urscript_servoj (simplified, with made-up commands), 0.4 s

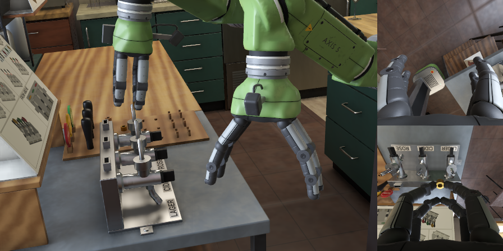R joints -33 40 21 59 117 144 62, 597 106 230, 20 0 -98, -3 100 -1, 12, tips 18 -13 147, 18 14 147, -18 7 144, -18 -8 144. L joints 21 -25 64 86 107 154 -123, 422 361 168, 11 16 -98, 84 -54 0, 126, tips 18 74 147, 18 -74 147, -18 -74 147, -18 74 147. Torso joints 806. Base. Camera 607 924 501, -13 -92 -38, -98 17 -7
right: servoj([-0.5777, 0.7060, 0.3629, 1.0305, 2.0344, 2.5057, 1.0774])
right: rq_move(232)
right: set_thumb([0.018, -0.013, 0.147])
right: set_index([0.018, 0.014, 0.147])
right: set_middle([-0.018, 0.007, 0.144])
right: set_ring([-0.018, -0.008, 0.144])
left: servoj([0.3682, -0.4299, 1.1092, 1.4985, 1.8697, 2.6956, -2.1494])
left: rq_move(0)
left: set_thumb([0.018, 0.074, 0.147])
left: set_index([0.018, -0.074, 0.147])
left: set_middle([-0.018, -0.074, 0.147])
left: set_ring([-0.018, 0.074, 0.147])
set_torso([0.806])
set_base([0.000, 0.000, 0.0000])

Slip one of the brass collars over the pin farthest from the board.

right: servoj([-0.6260, 0.8371, 0.1944, 0.9599, 2.1751, 2.3082, 1.3063])
right: rq_move(255)
right: set_thumb([0.018, -0.010, 0.145])
right: set_index([0.018, 0.009, 0.144])
right: set_middle([-0.018, 0.008, 0.145])
right: set_ring([-0.018, -0.009, 0.145])
left: servoj([0.3660, -0.4328, 1.1123, 1.4989, 1.8675, 2.6982, -2.1495])
set_base([0.000, 0.000, 0.0001])
